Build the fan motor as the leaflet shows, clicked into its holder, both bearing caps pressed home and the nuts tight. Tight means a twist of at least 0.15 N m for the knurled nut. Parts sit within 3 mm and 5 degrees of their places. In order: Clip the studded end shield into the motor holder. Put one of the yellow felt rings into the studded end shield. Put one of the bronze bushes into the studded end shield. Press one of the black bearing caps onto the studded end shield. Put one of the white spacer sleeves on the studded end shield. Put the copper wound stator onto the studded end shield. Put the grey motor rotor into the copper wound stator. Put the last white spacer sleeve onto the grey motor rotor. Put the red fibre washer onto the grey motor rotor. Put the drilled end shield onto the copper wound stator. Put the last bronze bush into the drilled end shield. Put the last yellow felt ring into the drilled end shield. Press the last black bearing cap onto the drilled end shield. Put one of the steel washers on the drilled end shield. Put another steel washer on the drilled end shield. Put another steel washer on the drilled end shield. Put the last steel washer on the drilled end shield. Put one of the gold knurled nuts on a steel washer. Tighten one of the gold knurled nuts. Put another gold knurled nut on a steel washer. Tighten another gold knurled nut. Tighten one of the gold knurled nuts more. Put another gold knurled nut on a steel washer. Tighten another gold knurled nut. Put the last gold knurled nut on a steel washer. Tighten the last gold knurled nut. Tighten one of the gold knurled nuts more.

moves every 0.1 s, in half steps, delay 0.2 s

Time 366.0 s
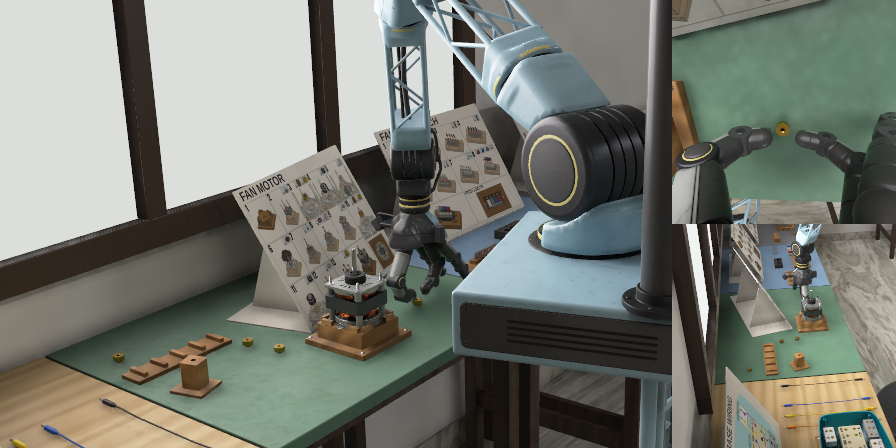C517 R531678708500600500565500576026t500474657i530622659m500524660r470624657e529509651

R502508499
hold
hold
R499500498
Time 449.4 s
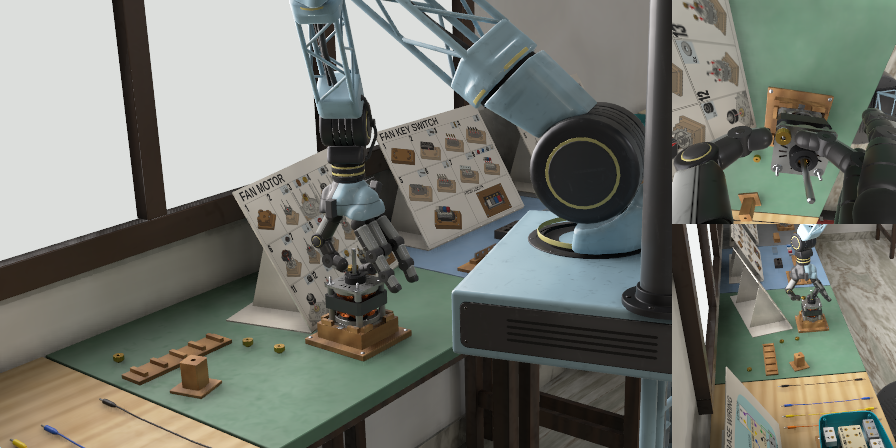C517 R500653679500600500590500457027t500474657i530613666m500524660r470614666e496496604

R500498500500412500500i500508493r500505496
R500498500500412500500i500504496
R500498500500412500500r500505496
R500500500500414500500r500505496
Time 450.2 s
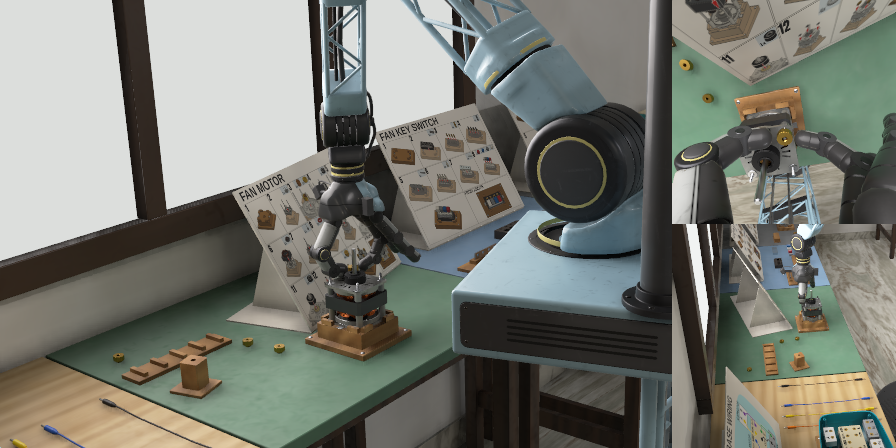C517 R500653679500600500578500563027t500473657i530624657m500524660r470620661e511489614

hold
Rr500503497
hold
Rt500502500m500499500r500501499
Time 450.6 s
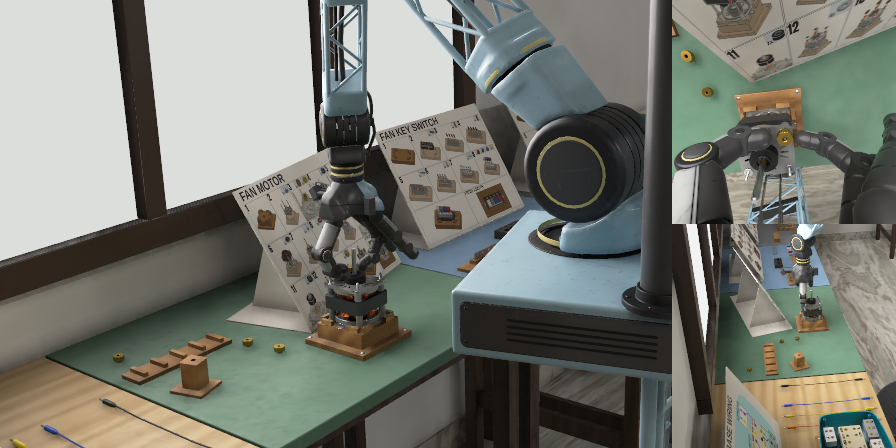C517 R500653679500600500577500564027t500473657i530624657m500524660r470623658e511489614

Rt500505500m500495500r500502498
hold
Rt500504500m500495500
Rt500503500m500499500
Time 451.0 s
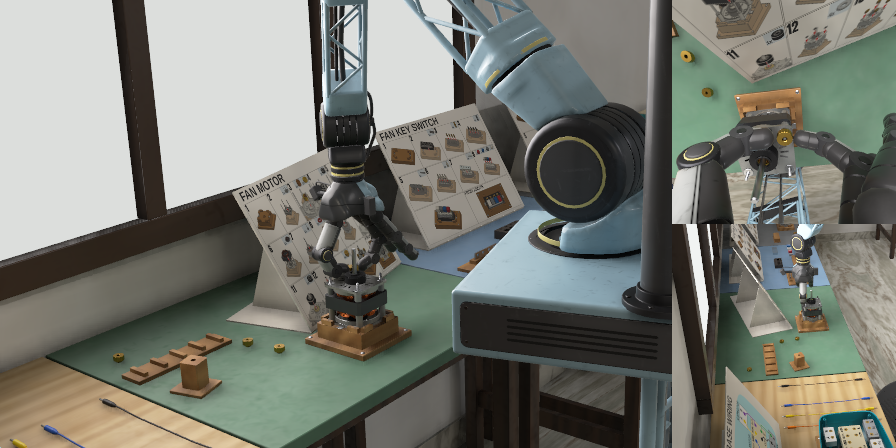C517 R500653679500600500577500564020t500477657i530624657m500520660r470622660e511489614

Rt500503501m500501500
Rt500503500m500501500
Rt500499500i500500501m500497499
Rt500501498i500497503m500492497r500500499
Rt500503497i500493506m500489495r500496503
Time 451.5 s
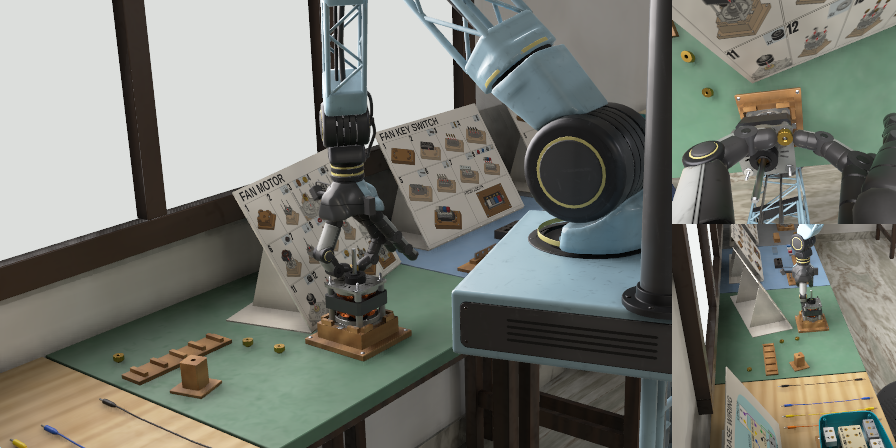C517 R500653679500600500577500564017t500480658i530625657m500520660r470622660e511489614

R500500500500506500500i500493506r500493506
R500500500500538500500t500505498i500492506m500490496r500494505
R499498498500570500500i500492506m500491496r500495503
R499498498500584500500i500492506r500496503
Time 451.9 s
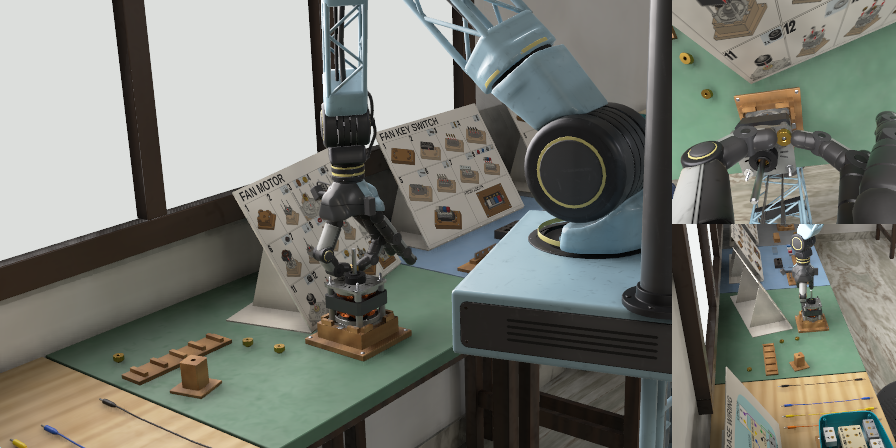C517 R500653680500600500584500554014t500480657i530617663m500517659r470613667e509489614

R499500498500588500500i500492505r500498501
R500500500500588500500i500492505
R500500500502588499500i500492505
R500500500502588499500i500492505r500497502
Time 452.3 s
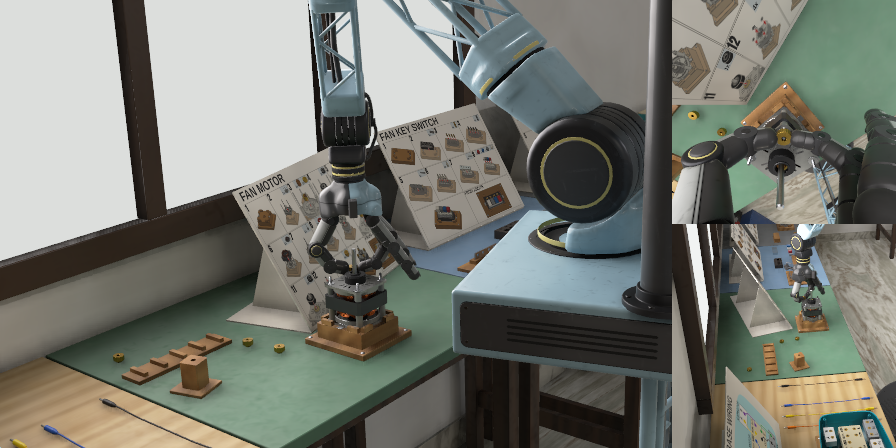C517 R500653679500600499600500492014t500480657i530607670m500517660r470607670e501493608

R502500499500580500500i500494503r500495503
R502500499500550500500
hold
R502498499500502500500i500497501r500498501
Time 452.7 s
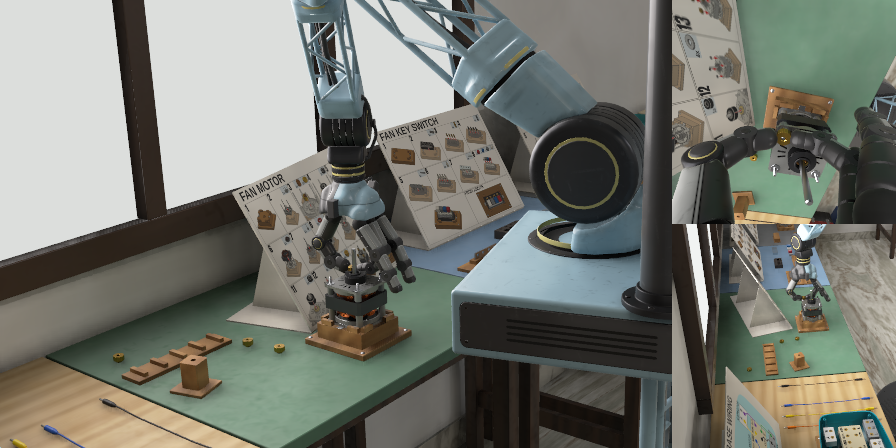C517 R500653679500600500581500441014t500480657i530599675m500517660r470604673e495497603

hold
Rt500504498m500494497
Rt500501499i500501500m500498499r500501500
R500500500t500499500i500502499m500501500
hold
Rt500499500m500501500
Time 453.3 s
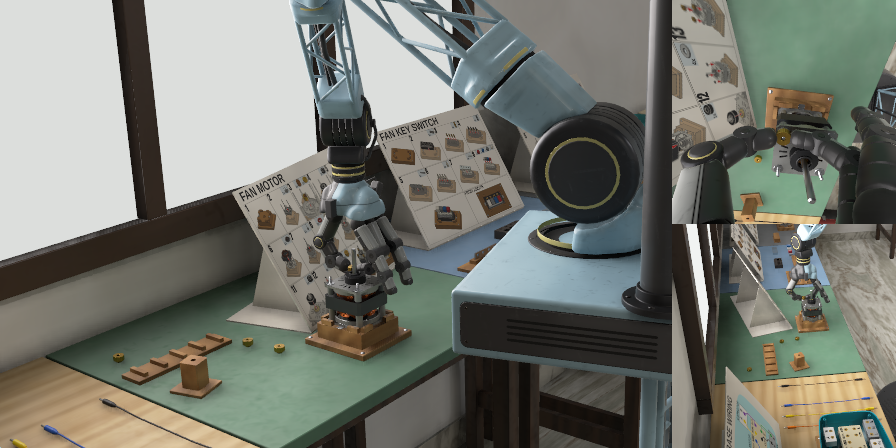C517 R500653679500600500580500440015t500479658i530597676m500517660r470604673e495497603

Rt500499500r500501499
Rt500497500m500503500r500499500
Rt500495500m500504500
Rt500496500
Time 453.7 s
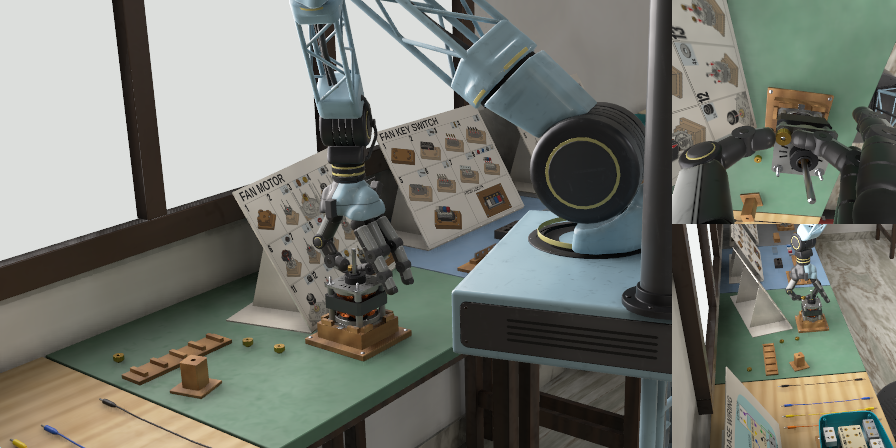C517 R500653679500600500580500441019t500477657i530598675m500519660r470603673e495497603

Rt500498500i500513493r500511493
R500500500500494500500i500517490m500501500r500514491
R500500500500464500500i500516490m500501500r500517488
R500498500500430500500i500514489r500509493
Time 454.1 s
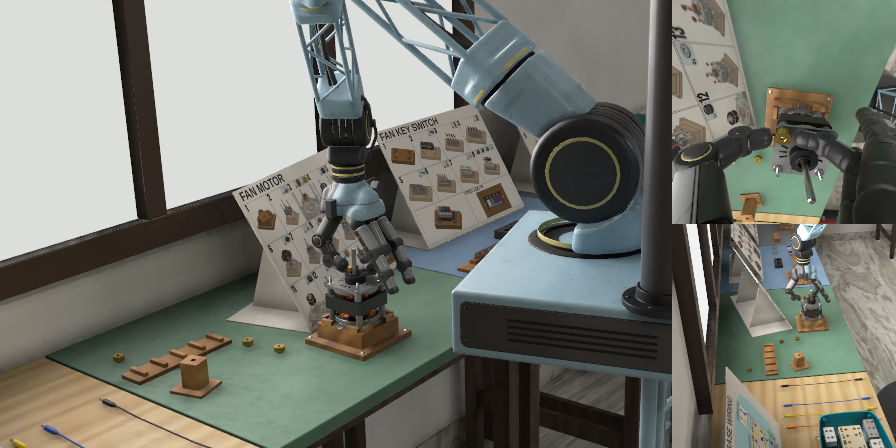C517 R500653679500600500581500442026t500474657i530608669m500523660r470611668e495497604

R502498499500414500500i500511492r500506495
R500498500500412500500r500505496
R500500500500412500500i500504497
R500500500500412500500r500504496
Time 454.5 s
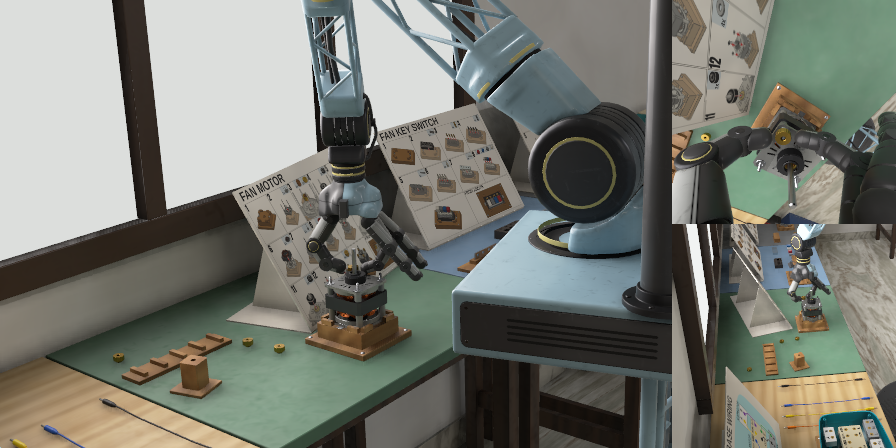C517 R500653679500600500600500497027t500474657i530623658m500523660r470621660e502492608

R500500500500414500500
R500500500498420501500r500504496
R500498500500450500500
hold
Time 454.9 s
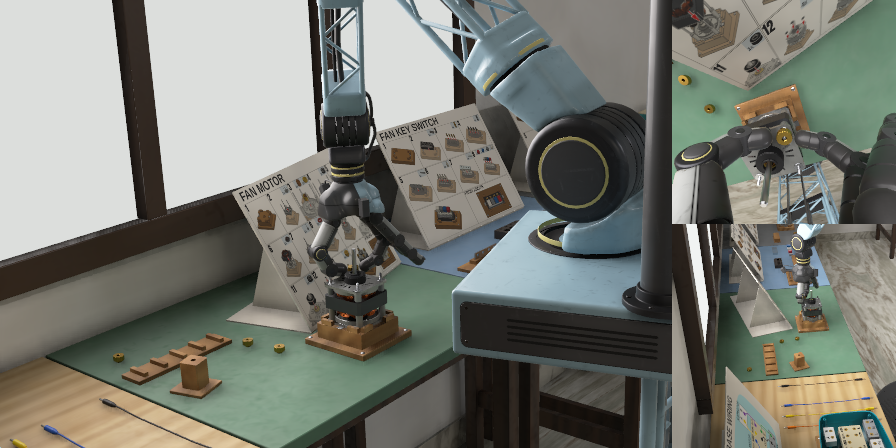C517 R500653679500600500582500558027t500474657i530625657m500523660r470621660e510489614

R499500498500498500500
hold
hold
hold
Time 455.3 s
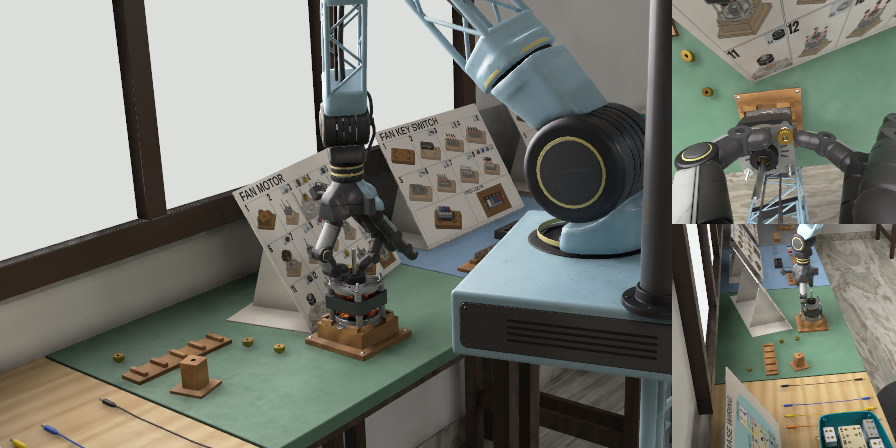C517 R500653679500600500577500564027t500474657i530625657m500523660r470622660e511489614

Rt500502500m500498500r500503497
Rt500505500m500495500
Rm500495500
Rt500504500m500495500
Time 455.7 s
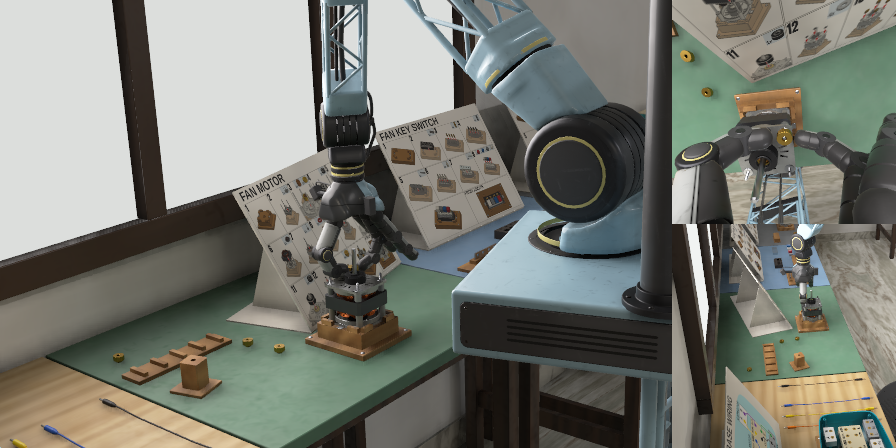C517 R500653679500600500577500564023t500475657i530625657m500521660r470621660e511489614

Rt500503501m500499500
Rt500503501
R499500498500506500500t500499500m500498499
R500500500500538500500t500501498i500498502m500493497r500502498
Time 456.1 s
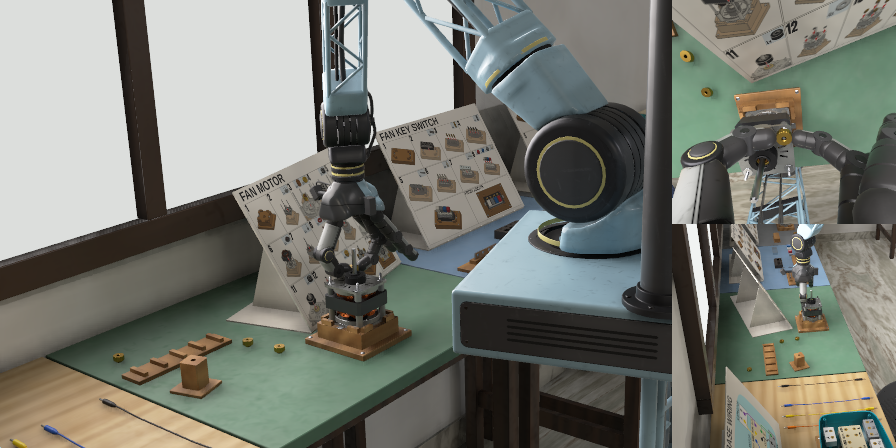C517 R500653679500600500577500564017t500479658i530625657m500519661r470621661e511489614

R502500499500570500500t500503497i500494505m500490495r500498502
R499500498500586500500t500504497i500491508m500490495r500494505
R499500498500588500500t500505498i500492506m500490496r500493506
R498500501500588500500t500505498i500492506r500492506
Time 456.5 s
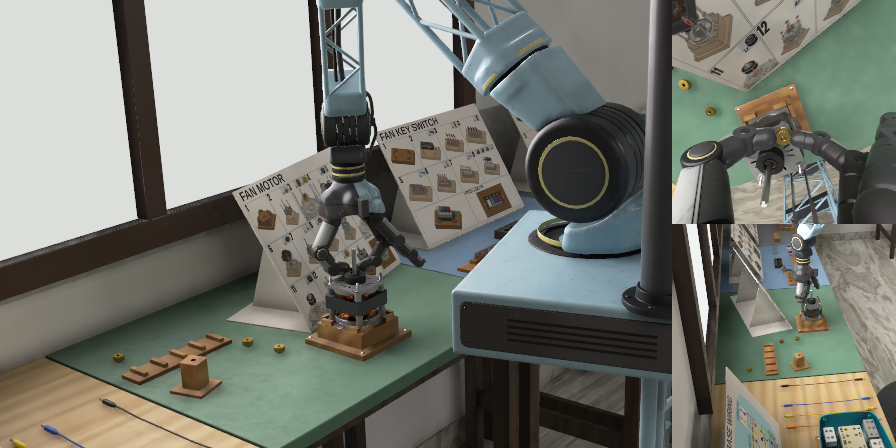C517 R500653679500600499599500517014t500479657i530618663m500517659r470617664e506491611

R500500500500586500500i500492506r500494504
R500498500502586499500i500492505r500495503
R500500500502582499500i500493505r500496502
R500500500500550500500i500495503r500495503
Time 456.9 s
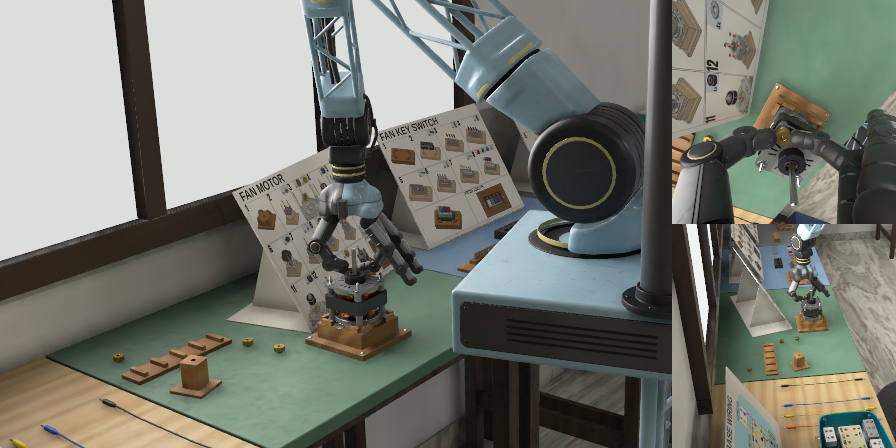C517 R500653679500600500592500460014t500479658i530609669m500516660r470609670e497495605

R500500500500518500500i500496502r500494504
R501500502500502500500i500499500r500494503
Ri500498501r500497502
Rt500504498i500498501m500493497r500500499
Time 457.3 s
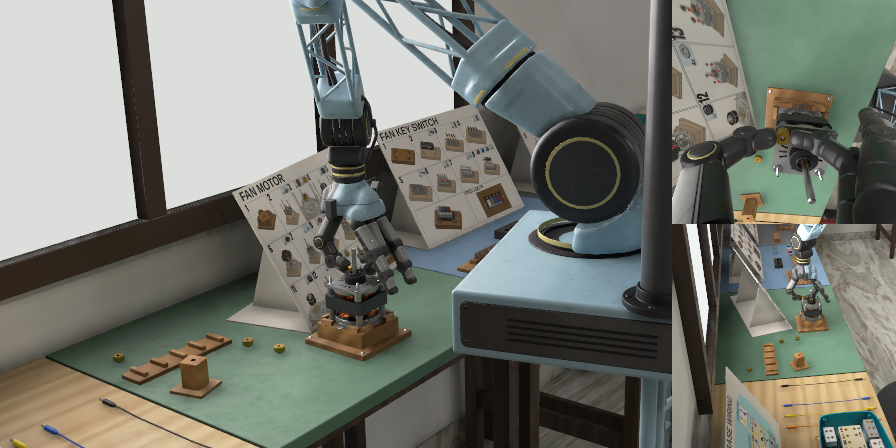C517 R500653679500600500580500440014t500479658i530603673m500516660r470602673e495497603

Rt500501499i500499501m500498499r500502499
Rt500499500i500501500m500501500
hold
Rt500499500
Rt500499500m500501500
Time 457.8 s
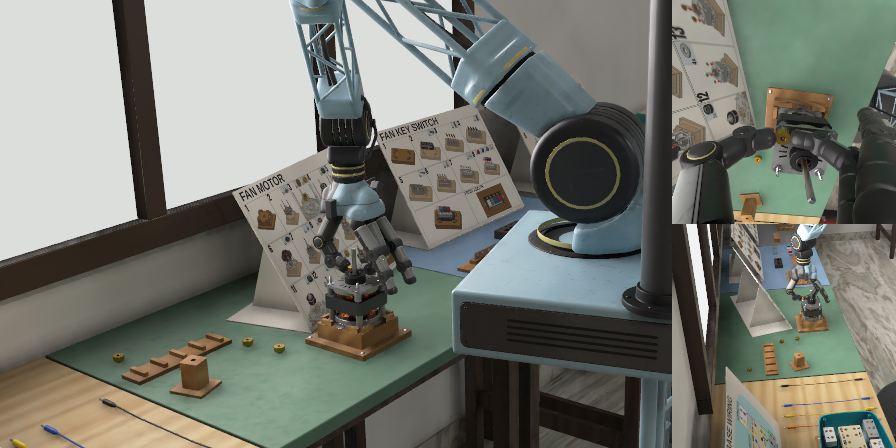C517 R500653679500600500580500441017t500478658i530604673m500518660r470603673e495497603

Rt500497500m500503500
Rt500494500i500506495m500506499r500507496
Rt500496500i500512491m500505500r500514491
Rt500499500i500515489m500503500r500515489
R500500500500494500500i500514490r500512491
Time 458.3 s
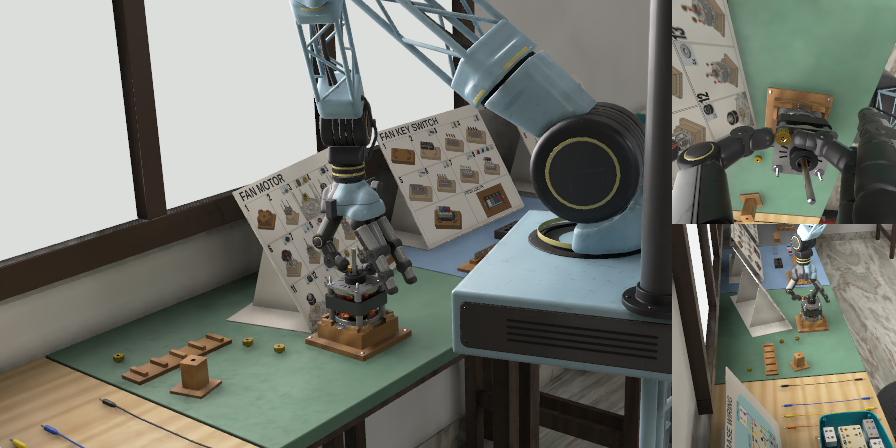C517 R500653679500600500580500441025t500474658i530606671m500522660r470608670e495497603

R500500500500464500500i500509493r500508493
R500500500500430500500i500505495r500505495
R500498500500414500500r500504496
R500498500500412500500i500502498r500503497
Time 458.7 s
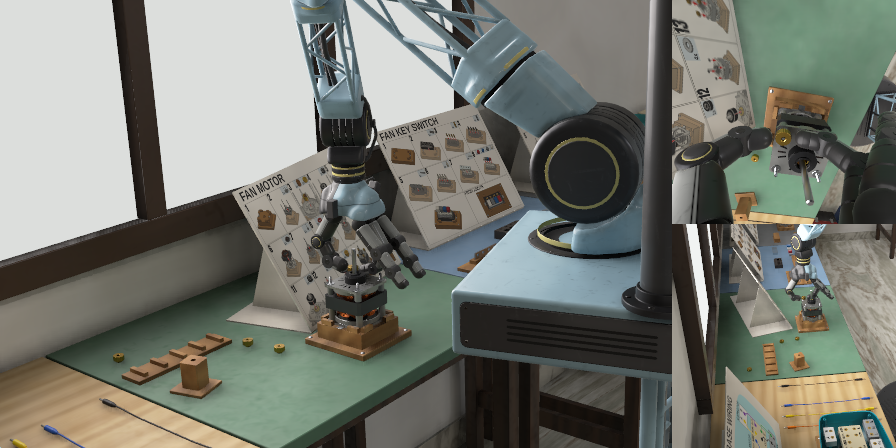C517 R500653679500600500593500464026t500474657i530622659m500524660r470620661e498495606

R499500498500412500500r500503497
R499500498500412500500
R500498500500414500500r500503497
R500498500498420501500r500503497
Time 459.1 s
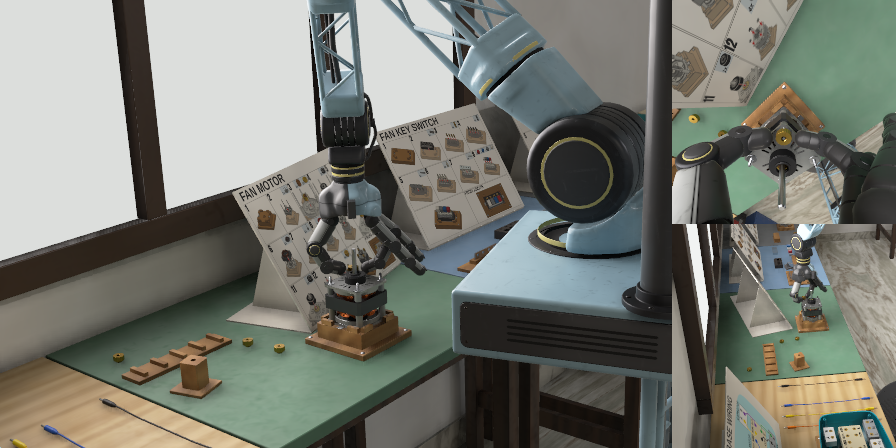C517 R500653679500600500598500522026t500474658i530624657m500524660r470618662e506490611

R501498502498450501500r500503497
hold
Rr500505496
Rr500506495
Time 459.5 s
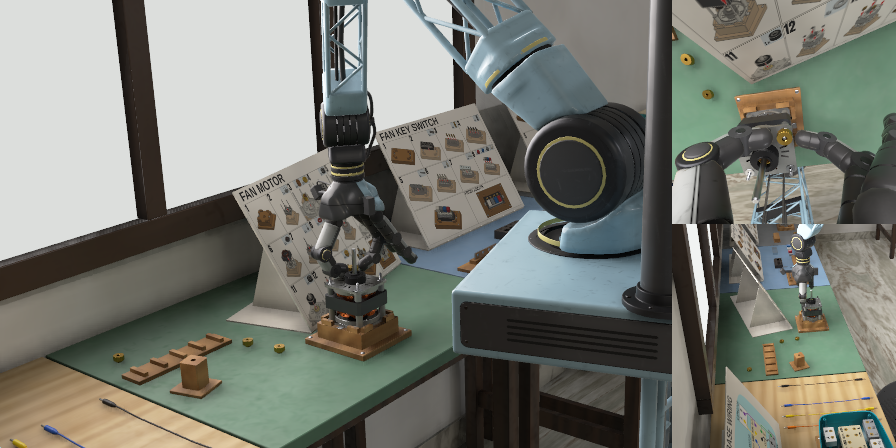C517 R500653680500600499577500564026t500474658i530624657m500524660r470616665e511489615

R502500499500500500500r500505496
Rr500505496
R500500500t500502500m500498500r500506495
Rt500505500m500495500
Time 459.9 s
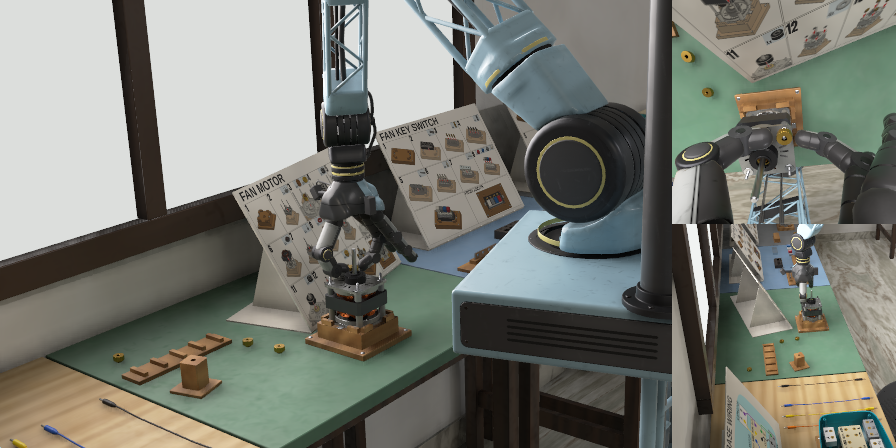C517 R500653679500600499577500564026t500474658i530624657m500524660r470619662e511489615

hold
Rt500504500m500495500
Rt500503500m500495500
Rt500503500m500501500
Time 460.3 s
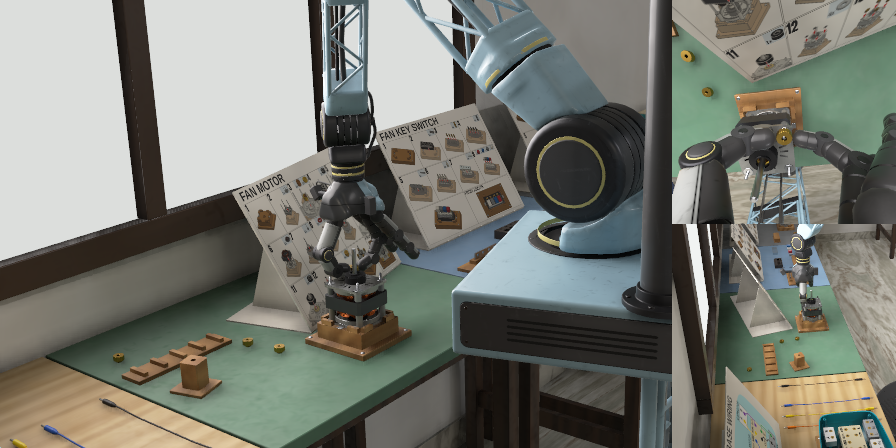C517 R500653679500600499577500564018t500478658i530624657m500520660r470624657e511489615

Rt500500499i500499501m500497498
Rt500502498i500495505m500493496r500496503
R500502500500506500500t500503497i500493506m500490495r500492507
R499500498500538500500i500493506r500493506
R499500498500570500500t500505498i500492506m500491496r500492506
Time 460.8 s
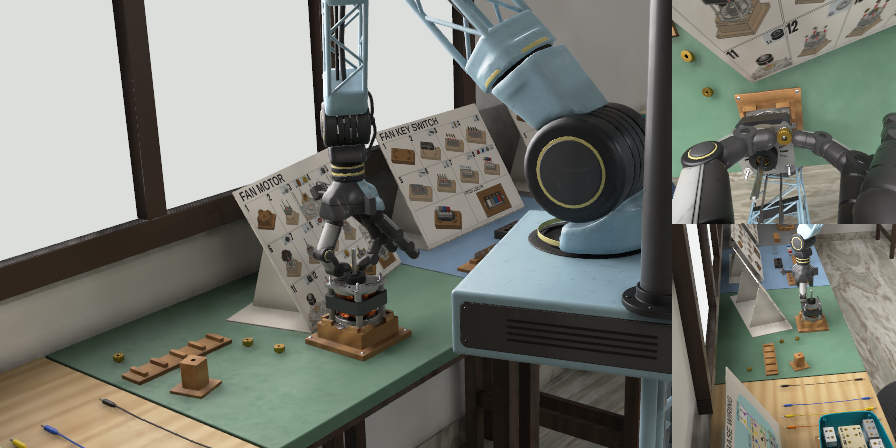C517 R500653679500600499577500563015t500479657i530622659m500518659r470622659e511489615

R499500498502584499500i500492506r500492506
R497498499502588499500i500492506r500492506
R499500498500588500500i500492505r500492505
R500500500500588500500i500493505m500491496r500495503e457524469
